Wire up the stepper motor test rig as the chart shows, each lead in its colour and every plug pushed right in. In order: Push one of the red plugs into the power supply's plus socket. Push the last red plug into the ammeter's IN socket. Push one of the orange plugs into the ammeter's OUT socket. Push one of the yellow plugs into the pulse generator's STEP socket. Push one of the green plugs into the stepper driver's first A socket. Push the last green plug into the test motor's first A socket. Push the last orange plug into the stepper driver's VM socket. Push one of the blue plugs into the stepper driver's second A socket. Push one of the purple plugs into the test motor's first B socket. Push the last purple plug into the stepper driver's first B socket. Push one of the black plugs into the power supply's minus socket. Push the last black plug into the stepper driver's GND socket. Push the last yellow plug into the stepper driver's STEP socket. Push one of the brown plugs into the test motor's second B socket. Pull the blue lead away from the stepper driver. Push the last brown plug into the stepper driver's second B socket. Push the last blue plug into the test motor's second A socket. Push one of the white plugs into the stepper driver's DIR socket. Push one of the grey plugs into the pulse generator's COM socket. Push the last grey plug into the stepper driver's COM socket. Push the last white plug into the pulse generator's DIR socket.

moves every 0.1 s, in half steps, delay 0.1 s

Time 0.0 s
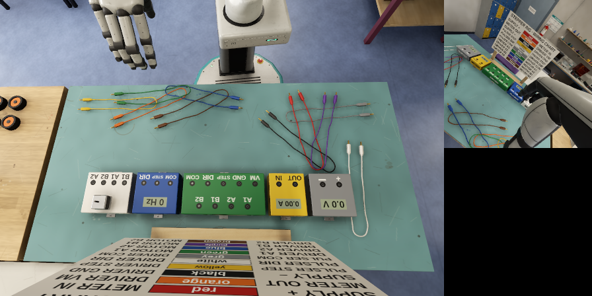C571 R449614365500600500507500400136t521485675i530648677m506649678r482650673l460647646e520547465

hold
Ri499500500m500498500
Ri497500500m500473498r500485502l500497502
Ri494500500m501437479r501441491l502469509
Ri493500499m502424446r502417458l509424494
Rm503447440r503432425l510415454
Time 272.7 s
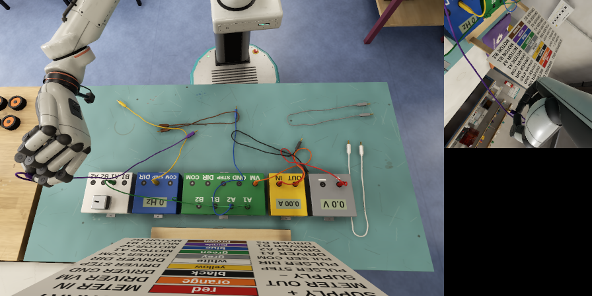C571 R396610269440503420580497440000t525555655i526578657m510564589r486562579l469560572e466584424

R475504480493502507500
R494508499498500502500
R510516516504500499500t501509495i501492495
R524528528509498497500t501508496i501493496
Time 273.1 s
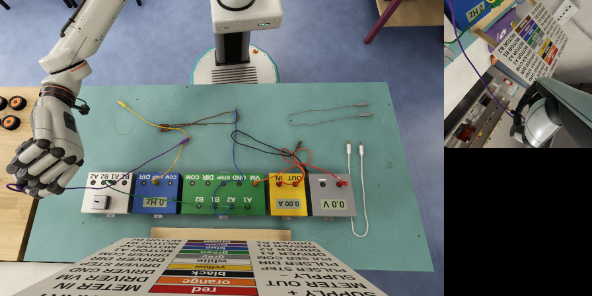C571 R394613267440501420580498440000t525555655i526578657m510564589r486562579l469560572e465587422

R529540531511498496500t501507496
R533548534511498494500t501506497i501495497
R537552535511496494500i501494497
R535552532511494496500t501508496i501493496
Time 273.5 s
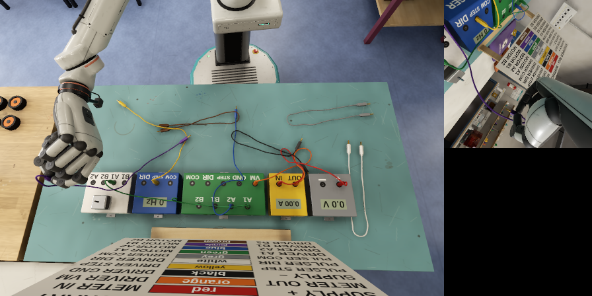C571 R401624274442510419581499441000t525555654i526578657m510564589r486562579l469560572e468580426

R533554532511494496500t502509495i502491495
R529554531511494496500t502510495
R528554529511494496500i502490495
R526558527511494496500
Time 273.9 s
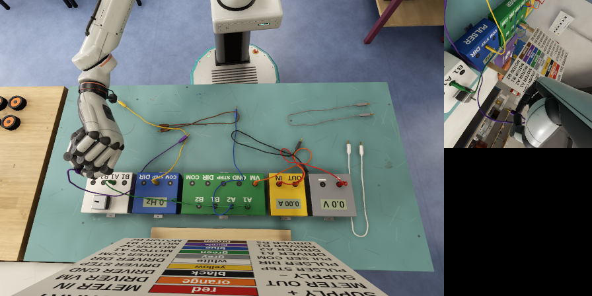C571 R407637281446517418583501445000t525555654i526578657m510564589r486562579l469560572e469577428

R526560525511494496500
R523562518509494495500t501509495i501492495
R518562511507494495500t502510495i502491495
R512564504507496497500t501509495
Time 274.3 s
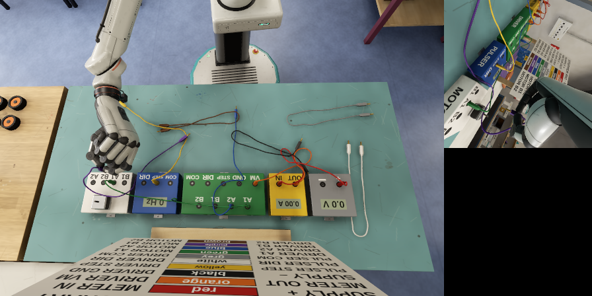C571 R413652284450524417586502449000t525555654i526578657m510564589r486562579l469560572e468579427

R504560499507496497500t501506497i501495497
R501552492504496499500t500505498i500496498
R498538488
R498526488500498500500
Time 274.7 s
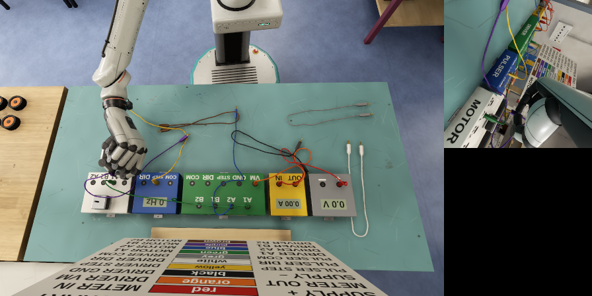C571 R413664282452527417587503451000t525555655i526578657m510564589r486562579l469560572e465586423

R498518489
R499508494
hold
hold
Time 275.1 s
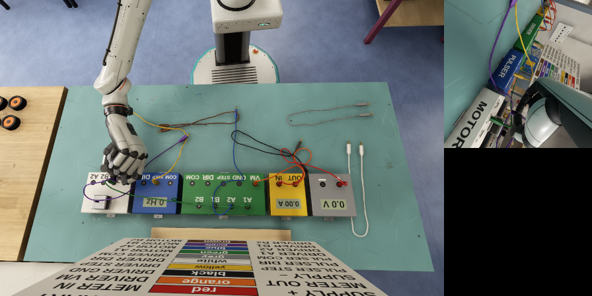C571 R412667280453527416587503451000t525555655i526578657m510564589r486562579l469560572e464589421

hold
hold
hold
R501496504
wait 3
R504500503
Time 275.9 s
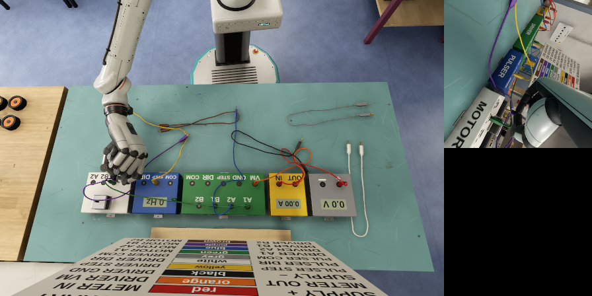C571 R412666280453527416587503451000t525555655i526578657m510564589r486562579l469560572e464588421

R504502503
R502504500
R500506500
R500508500498500500500
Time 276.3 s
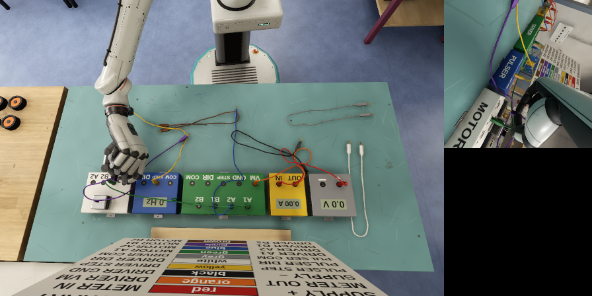C571 R412668280453527416587503451000t525555655i526578657m510564589r486562579l469560572e464589421

R502510500
R502510500498500500500
R502508500
R502506502
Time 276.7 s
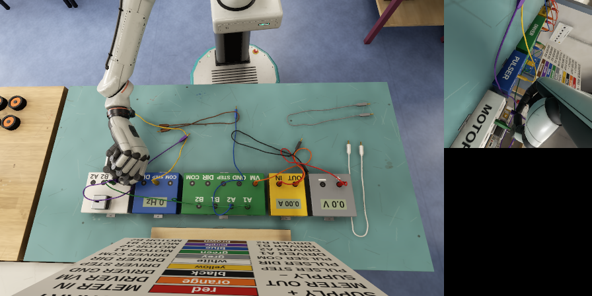C571 R412671280453527416587502451000t525555655i526578657m510564589r486562579l469560572e464591420

R502504502
R501504504
R501502504
R504500503
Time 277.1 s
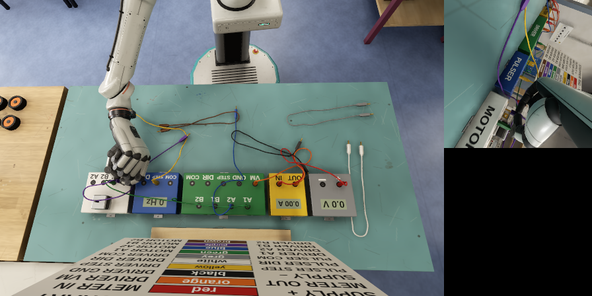C571 R412672280453526416587502451000t525555655i526578657m510564589r486562579l469560572e463592420

R504502503
R502502502
R502502502
R502502502
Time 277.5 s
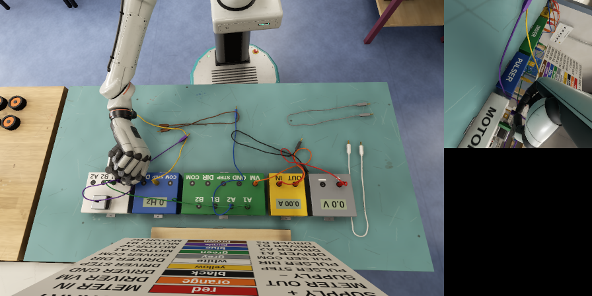C571 R412673280453527416587502451000t525555655i526578657m510564589r486562579l469560572e463592420

R502502500
R502502500
R504504503
R504502503
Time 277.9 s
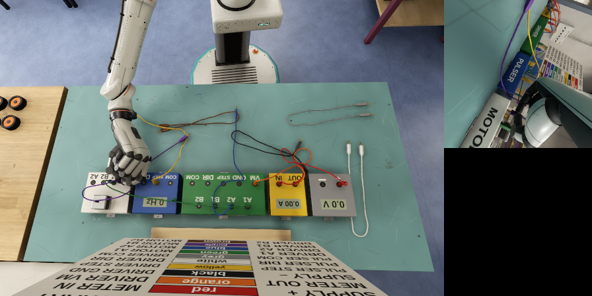C571 R412674280453526416587502451000t524555655i526578657m510564589r486562579l469560572e463593419

Rt502505497
Rt502506496i501494497
Rt502508496i501493496
Rt503511495i502490495m500500501r500500501
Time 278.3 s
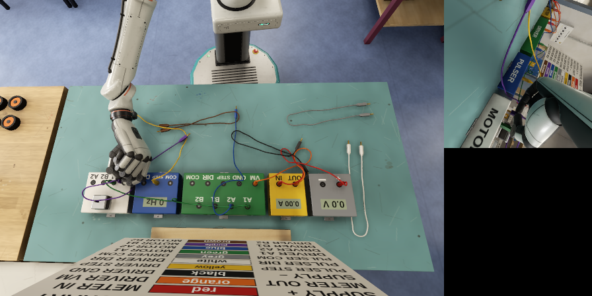C571 R413674280453526416587502451000t524554654i526578657m510564589r486562579l469560572e463593419

R502502500t503517491i503485491r500499501l501499501
R502504500t504521488i504481488
R504506503l501500500
R504508503t504521488i504480488r500501499
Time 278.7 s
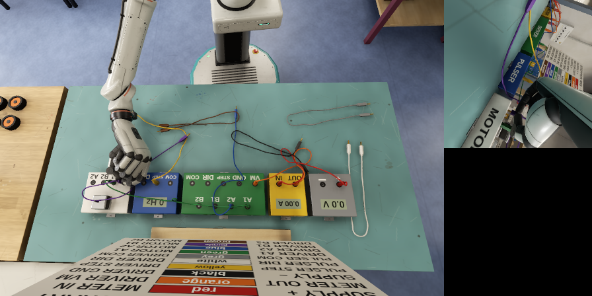C571 R412674280453526416587502451000t524555654i526578657m510564590r486560580l469559573e463593419

R504512503
R504510503m500500499
R504514503500500498500
R504516503
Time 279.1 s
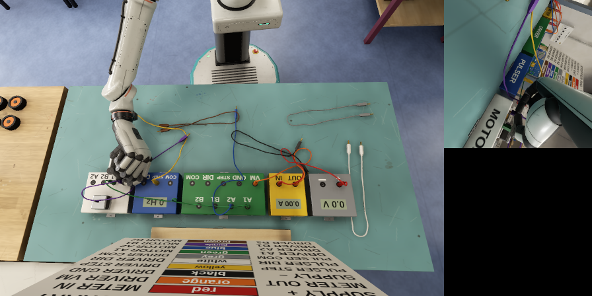C571 R412675280453526416587501451000t523555654i527578657m510564589r486561580l469559572e463594419

R503518505
R503518505
R502518502
R502518502
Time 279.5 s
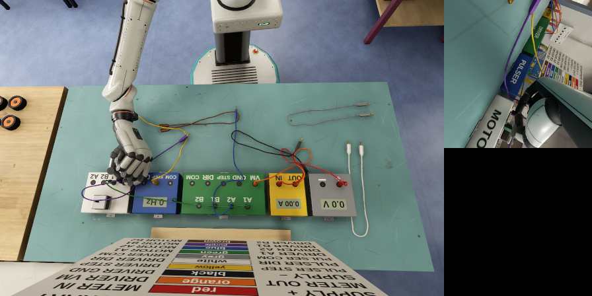C571 R412676280453526416587501452000t522555654i527578657m510564589r486561580l469559572e462594419

hold
hold
Rt508521488
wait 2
R504514503t508517491i503484491
R504512501t507513493i502488493r499500499l500500499
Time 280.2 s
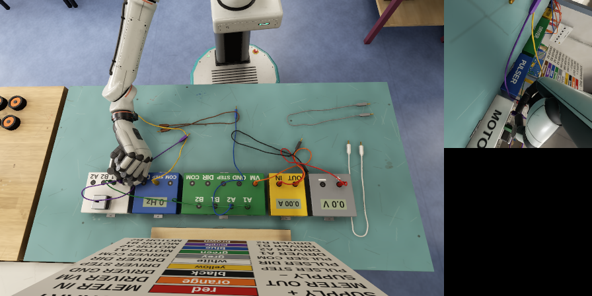C571 R412676280453526416587501452000t522555654i529578658m510564589r486561580l469559572e462594419

R504512501t506510495i499490494
R504508503t503508496i497491494
R502502502t503507497i500492496
R502498500t502507498i501493497l501500500
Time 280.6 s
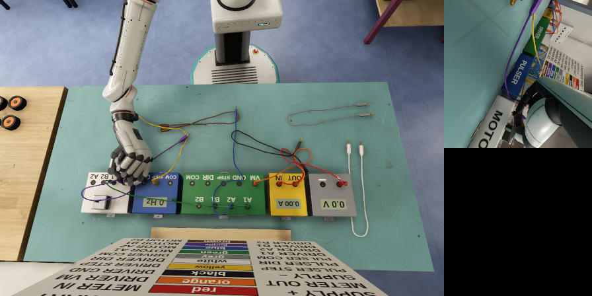C571 R412677280453527416587501452000t523554654i526578657m510564589r485561579l468559572e462594419

R502496500t502506498i501494497
R502494500i501495497
Rt502506498m500500501l501500501
Rt502505498i501496498r500500501
Rm499500502r500500502l501499502
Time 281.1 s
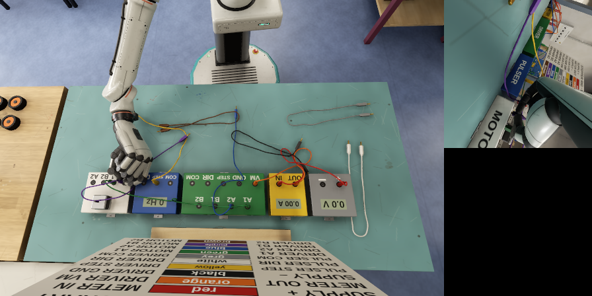C571 R413677280453527416587501451000t523553655i526578657m510564589r485561579l469559572e462594419

Rm499499502r500499502
Rt501504499i500497499
Rt500501500i500499500m501500500r500500499l500501499
Rt500499500i500501500m501501499
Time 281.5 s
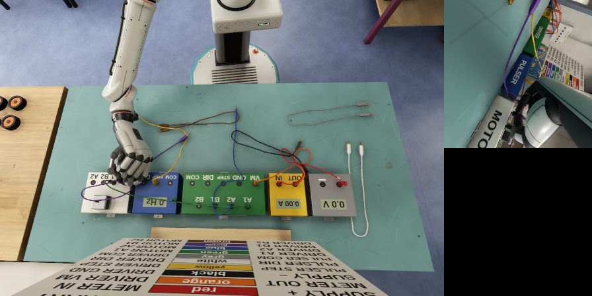C571 R413676280453527416587501451000t524553655i526578657m509563591r485560581l469559573e463594419

Rt500499500i500502500
R500496502t500498500i500502500
Rt500497500i500503500m500500499
Rt500497500
Ri500502500m500500501l500500501
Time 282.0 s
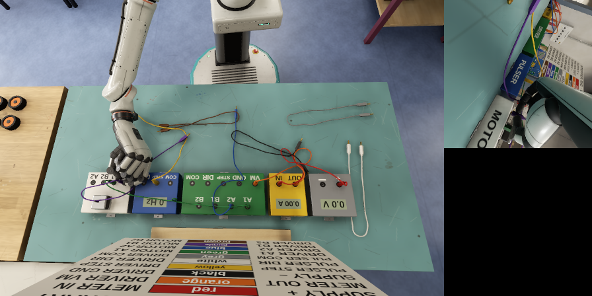C571 R412676280453527416587501451002t524550655i526581657m510564589r486560580l468559573e462594419

Rt500501500i499502500m499499507r500500504l500500504
R502494500m499497510r500498505l501497507
R502492500t501501499m499498511r501495507l502495506
R500488502i500500499r500497506l502497505
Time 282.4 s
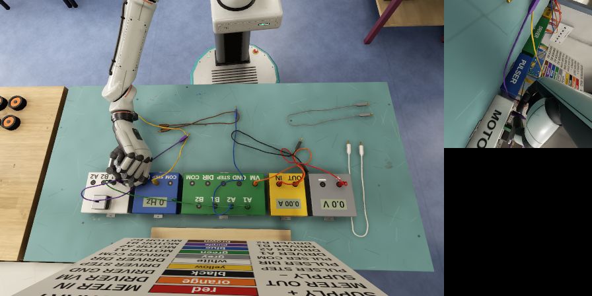C571 R412676280453527416587501451001t524550655i525584658m509561599r486558586l469556579e463594419

R499488504i500499499m500500503r500498504l501499503
Rm500501503r500500503l501500502
Rr500500503l500500502
Rt500502501i500497500m500501503r500501504l500500503
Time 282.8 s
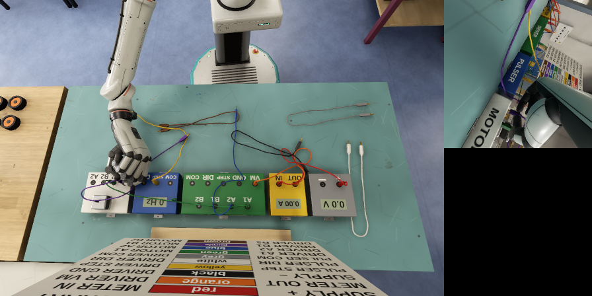C571 R412675280453527416587501451001t524550654i525584657m509561604r486556591l470555582e463593419

Rt500504501i501495500
Rt500504500i501495500
Rt500500499i501494500
Rt500501499i500498499r500500499
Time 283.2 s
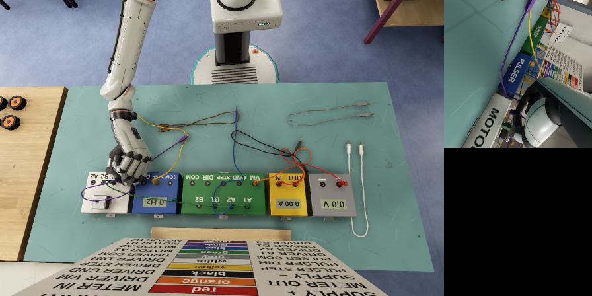C571 R412674280453527416587501451000t524553655i526580658m509562605r486557594l470555585e463593419

Rt500504498i500497497m500500497r500501497l500501497
Rm500499495r500500496l501501496
Rt501505498i501497498r500500496
Rm500500495r500500496l501501496
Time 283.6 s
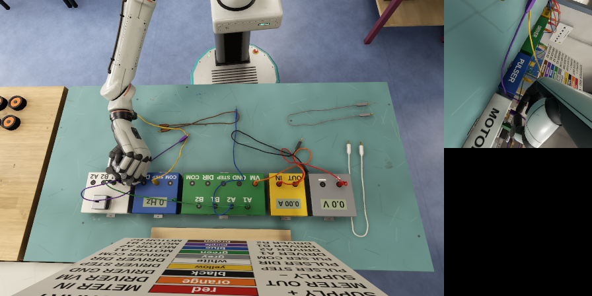C571 R412675280453527416587501451000t524554654i526579656m509561601r486557590l470556581e463593419

Rr500501496
Rm500501497l500501497
Ri500496498m500501497r500501497l500501498
Rt500505498i500495498m500500496r500501497l500501497
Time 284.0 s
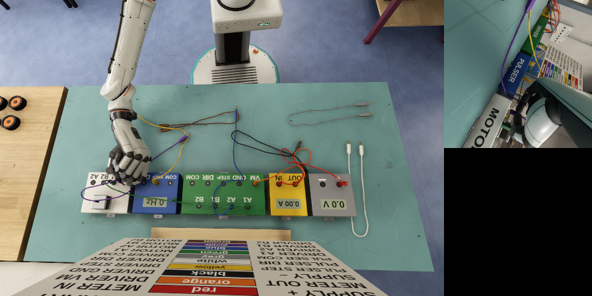C571 R412674280453527416587501451000t525554654i526579656m509562597r486558586l470557577e463593419

Rt501505498m500500496r499501497l500501497
Rm500500496r499501497l500501497
hold
Rt501506498m500501497r500501497l500501498
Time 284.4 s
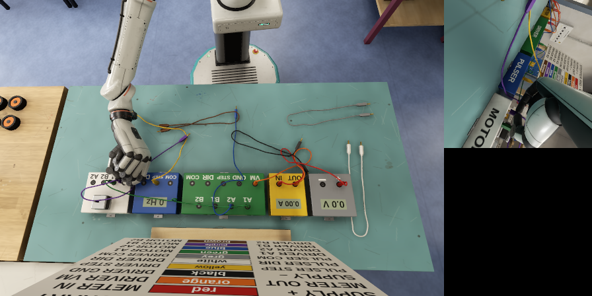C571 R412675280453527416587501451000t524554654i526579656m509562591r486559582l469559574e463593419

Rt501508497i501493497m500501499r500502498l500500499
Rt501508496i501492496m500500502r500501501l501499501
Rt502509496i502491495m500500504r500500503l501499503
Rt502510496i502490495r500499503l501499503
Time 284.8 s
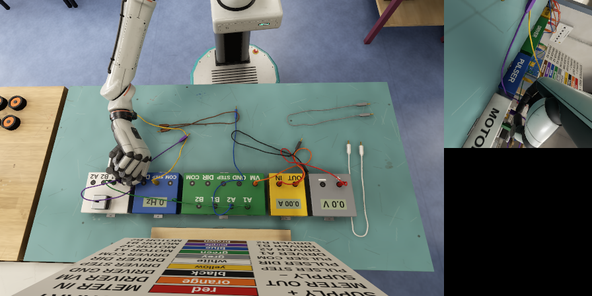C571 R412675280453527416587501451000t524554654i526579657m509563592r486560582l469558574e463593419

R502500502t502510495m500500501r500500501l500500501
R502502502m500500498r500501498l500500499
R502504502m500501497r500501497l500501497
R502506502t502512494i502488493m500501497r500501497
R502508502i502487493
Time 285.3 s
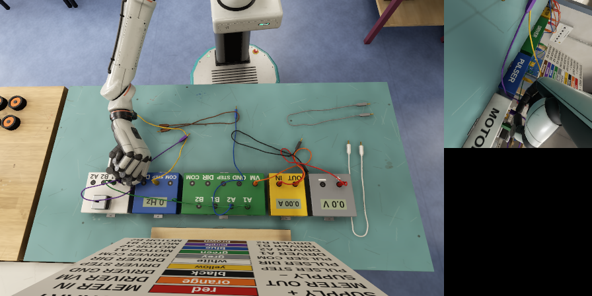C571 R412675280453527416587501451000t524555654i526579657m509564591r486560581l469559574e463593419

R502510502t503513494
R502512502t503514493i503486492
R501512504m500500501r500500501l501500501
R501512504t503515493i503485492
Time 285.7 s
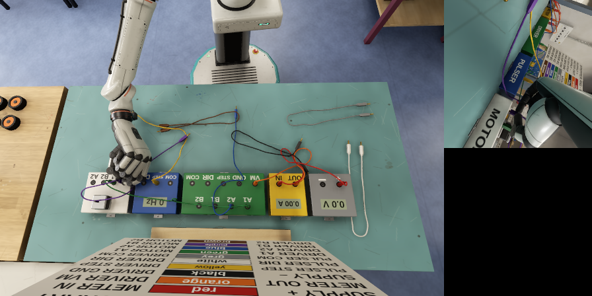C571 R412675280453526416587501451000t523555654i526579657m509564590r486561580l469559573e462594419

R501512504t504515492i503485491m500499502
Rt504516492i503484491
hold
Rt504517491i502483490
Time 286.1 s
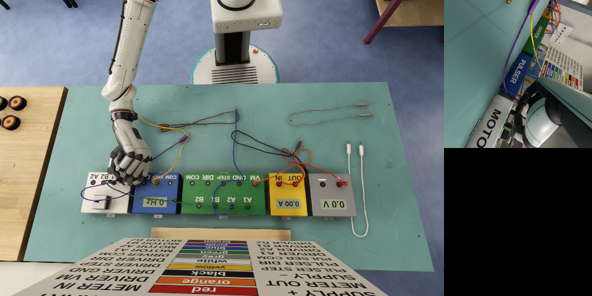C571 R412676280453526416587501451000t523555654i527579657m509563592r486561581l469559574e462594419

hold
Ri500481487m500501499
R501514508t502520489i493481487r499500499
hold
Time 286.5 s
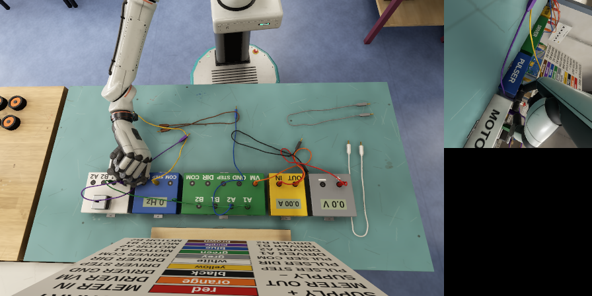C571 R412676280453527416587500451000t522556654i531579658m509563592r486561581l469559574e462595419

Rt506520490i502479487m500500499l500500499
hold
R500502502t507521488i504478486m500500498r500501499
hold
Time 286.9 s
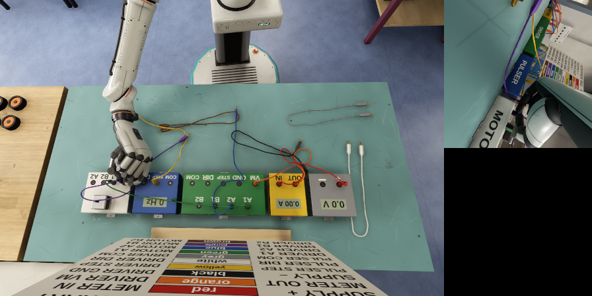C571 R412677280453527416587501451000t520556654i526579658m509564590r485561580l469559573e462595419

R499504504
hold
R499506504
R499508504
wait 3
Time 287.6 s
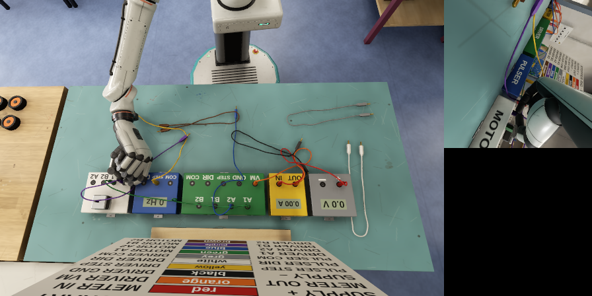C571 R412677281453526416587501452000t520556654i526579658m509564589r486561580l469559573e462595419

R499504504t507519489i504480487r500500499l500501499
R499500504t507515492i503483490
R500498502t506513494i502486492
R500498502t504509496i500489494
R499496504t500503499i498496498
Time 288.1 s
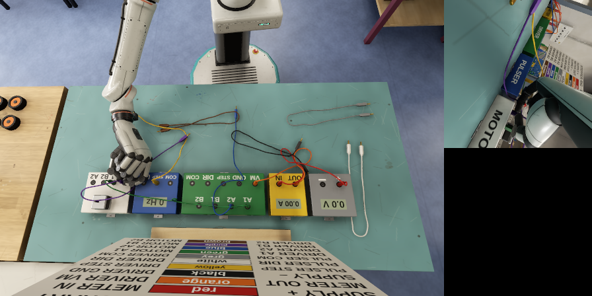C571 R412677280453527416587501451000t521555655i526579658m509564589r486561579l468560572e462594419

R500490502t499500500i501500500
R498490500t499499499i500502500
R500488500t499498499i500502500
R500490500t499498500i500503500
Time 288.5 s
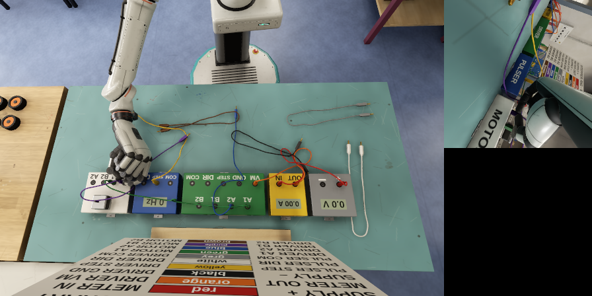C571 R412676280453527416587501451000t520554654i527581658m509564589r486561579l468560572e462594419

R502494500t500497500i500503500
Rt500498500i500503500
Rm500500502r500499502l500499502
Rt504506500i499493499m499498516r500496514l502495513
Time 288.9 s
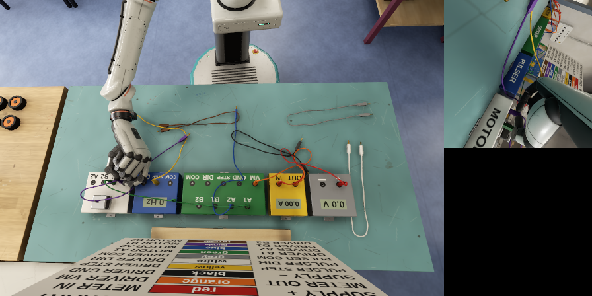C571 R412675280453527416587501451002t520551654i527584658m509564590r486561580l468560572e462594419

Ri499493499l502496512
Ri500494499
Rt502500499i501497498
Rt501502498i501495497m500501498r500501498l500500498
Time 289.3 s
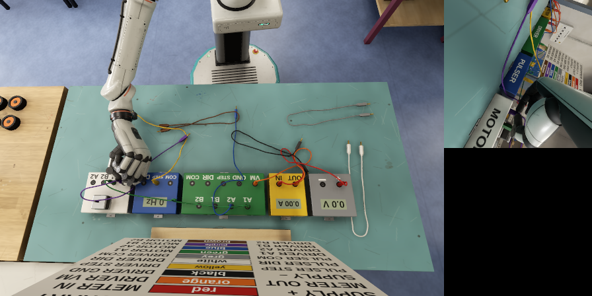C571 R412675280453527416587501451000t523554655i526580658m509561604r486557593l470556584e462594419

Rm500500496r500500496l501500496
Rt501504499m500500495r500500496
Rm500500495r500500496l501501496
Rr500501496l500501497
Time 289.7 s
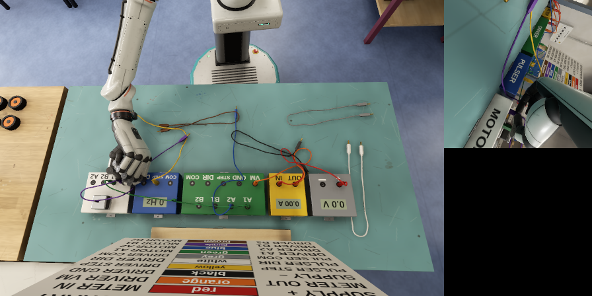C571 R412675280453527416587501451000t524554655i526579657m509562599r486557589l470556580e463594419

Rt500503498m500501497
hold
hold
Rm500500499r500501499l500501499
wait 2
Rm500500501r500500501l501500501
Rm500499502r500500502l501499502
Rm500499503
